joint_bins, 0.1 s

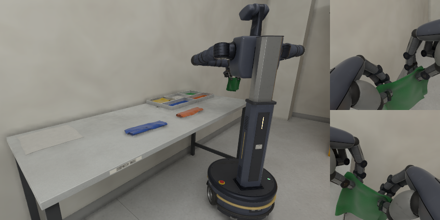R joints 94 61 -115 117 44 -25 76, 530 -156 978, 6 40 -91, 95 24 17, 0, tips 17 42 122, 24 58 125, 6 56 124, -10 43 56, -22 41 51. L joints 78 19 -95 110 25 -69 108, 523 -83 980, 15 -38 -91, -98 3 -17, 0, tips 16 -42 122, 23 -57 125, 6 -56 124, -10 -42 56, -22 -42 51. Torso joints 736. Base. Camera -1235 753 1211, 95 -10 -29, -10 -99 0

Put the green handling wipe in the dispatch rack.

128 128 128 128 128 128 128 1 128 128 128 128 128 128 128 128 128 128 128 128 128 128 128 128 128 128 128 128 128 128 0 128 128 128 128 128 128 128 128 128 128 128 128 128 128 128 128 128 128 141
